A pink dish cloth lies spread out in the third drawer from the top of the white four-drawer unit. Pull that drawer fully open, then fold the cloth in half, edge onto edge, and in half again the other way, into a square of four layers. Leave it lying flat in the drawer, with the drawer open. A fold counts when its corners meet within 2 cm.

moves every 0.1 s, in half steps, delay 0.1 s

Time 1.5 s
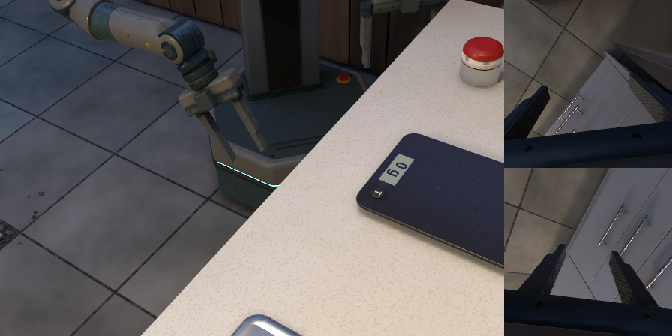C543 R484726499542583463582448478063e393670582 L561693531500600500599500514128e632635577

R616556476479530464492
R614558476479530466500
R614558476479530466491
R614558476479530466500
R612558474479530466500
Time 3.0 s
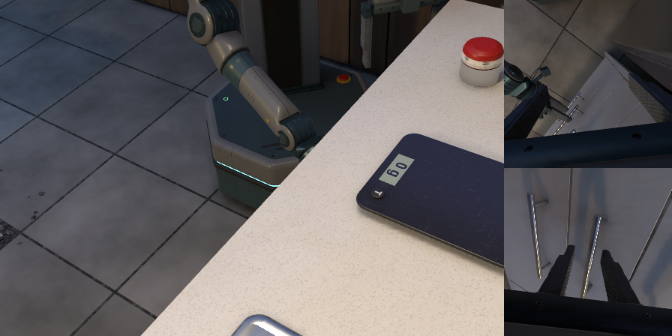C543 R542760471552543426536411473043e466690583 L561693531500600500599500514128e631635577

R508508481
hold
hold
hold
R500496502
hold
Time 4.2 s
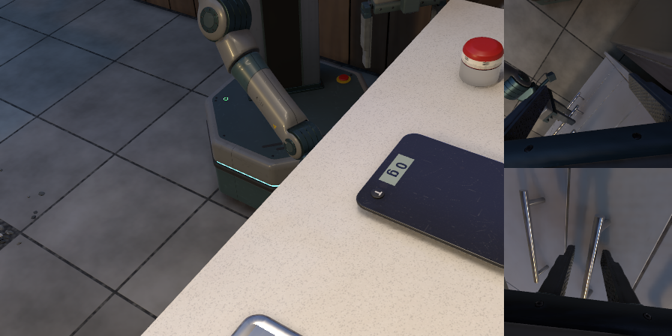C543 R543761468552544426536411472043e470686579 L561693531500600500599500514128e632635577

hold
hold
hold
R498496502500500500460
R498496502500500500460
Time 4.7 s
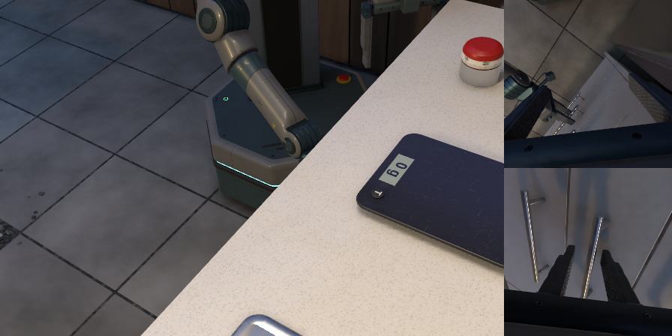C543 R543761469552544426536411472042e469687580 L561693531500600500599500514128e632635577

R498496502500500500473
hold
R495504507
R489504511
R478504520
R457504536
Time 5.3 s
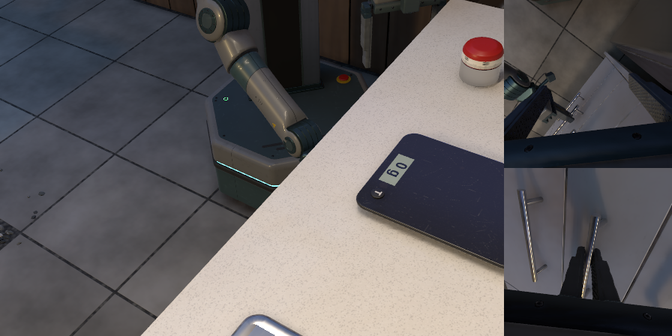C543 R543760468552543426536411473012e469687580 L561693531500600500599500514128e631635577

R432504554
R406504575
R391504586
R389504586 L498496502
R391502582
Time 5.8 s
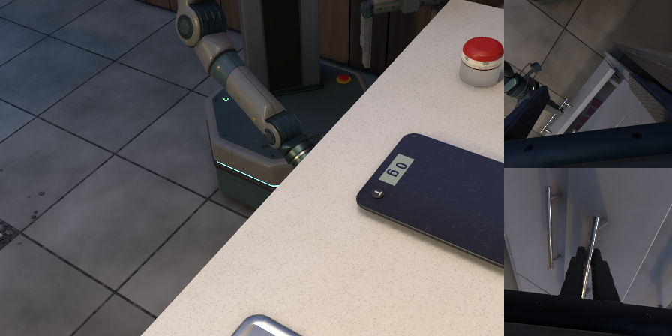C543 R528760480551544427537411472012e447699597 L561693531500600500599500513128e631635577

R391502582 L502500500
R389502584
R389502586
R389502586
R389502586
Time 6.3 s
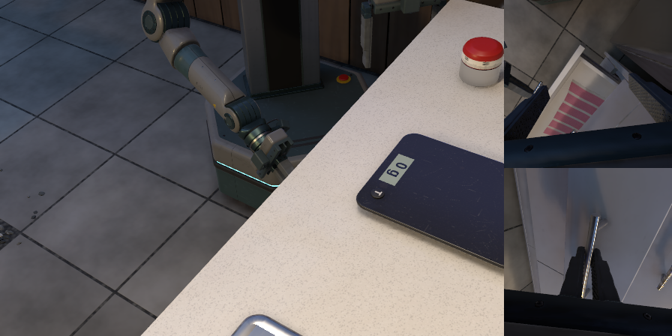C543 R508760495552544427537411472012e428702612 L561693531500600500599500514128e632635577

R389502586 L500498502
R389502586
R389502586
R389502586
R389502586
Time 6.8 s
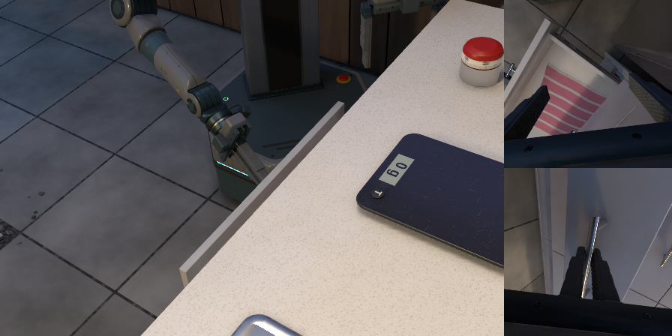C543 R486760512552544427536411472012e407699628 L561693531500600500599500514128e631635577

R389502586
R389502586
R389502584500502502500
R397502579
R410502568
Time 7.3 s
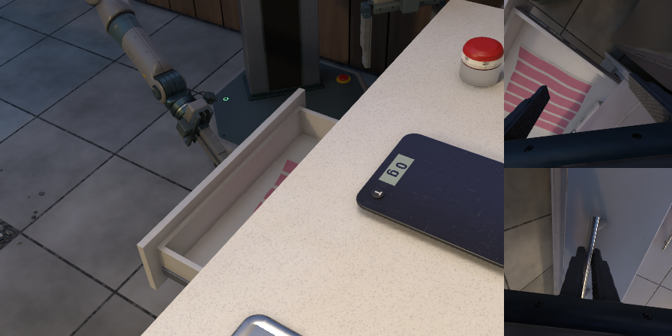C543 R463760530552543426536411473012e389689642 L561693531500600500599500514128e631635577

R428502554
R449502539
R466502525
R479502516
R485502511
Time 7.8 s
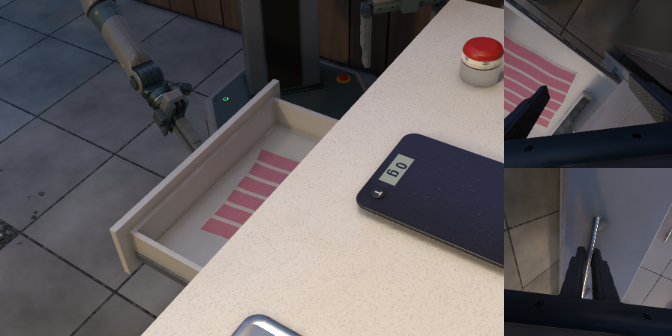C543 R449760540552544426536411473012e379682649 L561693531500600500599500514128e631635577

hold
hold
hold
R500498502500500500500
hold
hold
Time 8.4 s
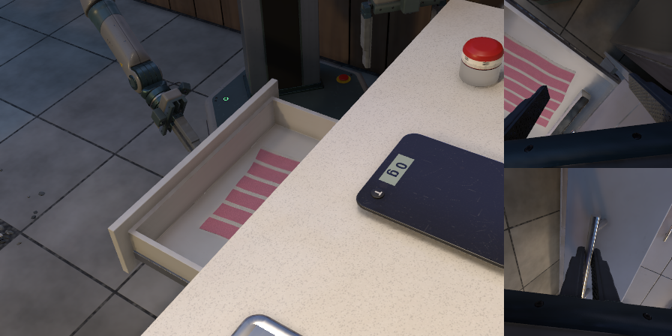C543 R449760541552544426536411473012e379681650 L561693531500600500599500514128e631635577

R498498502
R500498502
L502498502
L500498502
hold
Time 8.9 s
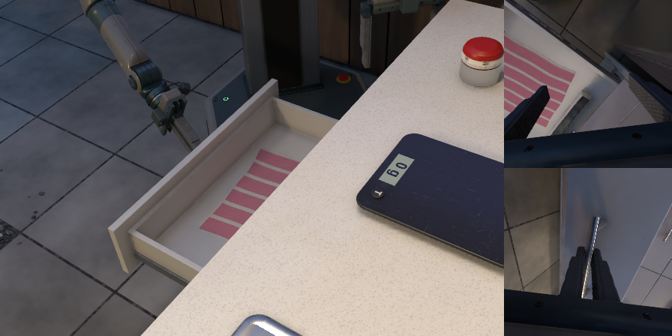C543 R449760541552544426536411473012e379681650 L561693531500600500599500514128e631635577

hold
R494500505500500500513 L489500509
R489500509500502500527 L471502517
R487498511 L443506533
R489494515 L419510543
R486484521 L402522549
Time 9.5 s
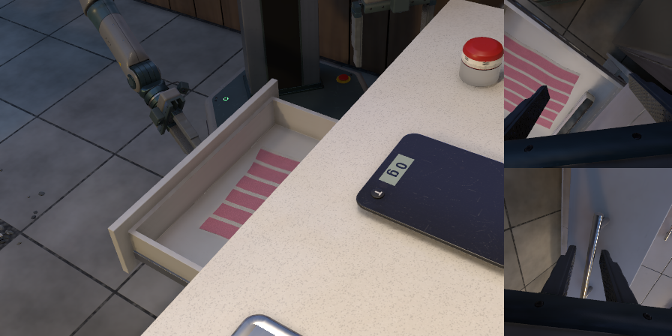C543 R447760542551544426536411472039e378681651 L555694534500600500599500514128e629636576

R481470530 L392534546500500500496
R479446530 L391552536
R484422523 L396566523500502500481
R494396505 L407574512498508498500
R507382487500498502497 L422576501498514496481
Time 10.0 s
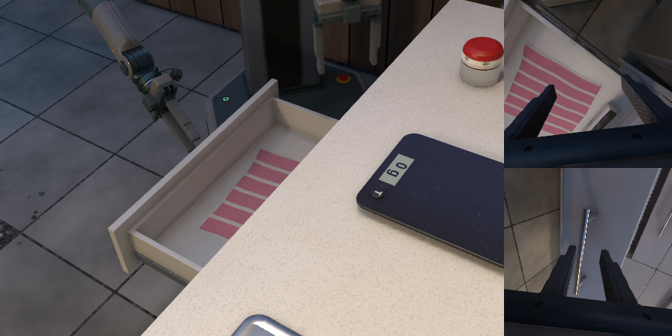C543 R444749547551544426536411472039e373674658 L532705541501600500599499512105e610646570

R517386468502498504500 L441572493495524494500
R526402454505498508500 L458568484495534490480e440512483
R536436433507498515500 L470566481495540488500
R547466414512498523500 L474564476495544486481
R551492397517498529500e539550374 L476564476493544487500
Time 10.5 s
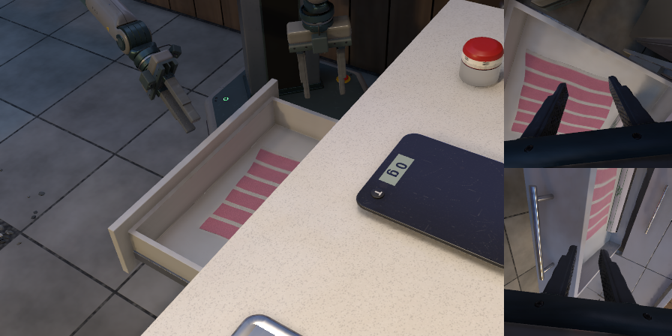C543 R449732536548551429543415468036e372674652 L522720538508600497599492490047e597650566

R554506389519498532496 L478562474493546485481
R554510385521498534500 L478562476493546485500
R556512385521496534500 L476560476493544485500
R556512385521496534500 L478556478495540486500
R556512387521496534496 L480548482495536488500
